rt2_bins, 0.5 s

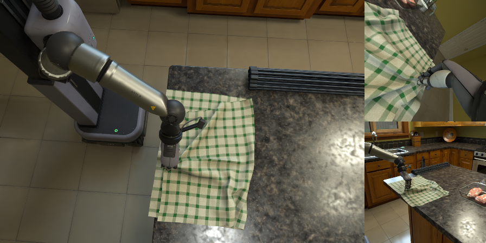R 479 -446 970, -3 -2 -100, -3 -100 2, 0, tips 14 36 105, 18 45 106, 3 41 107, -11 39 102. Camera 519 -581 1767, -2 32 -95, 100 7 0

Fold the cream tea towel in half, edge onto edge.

0 127 128 127 128 128 128 255 128 128 128 128 128 128 128 128 128 128 128 128
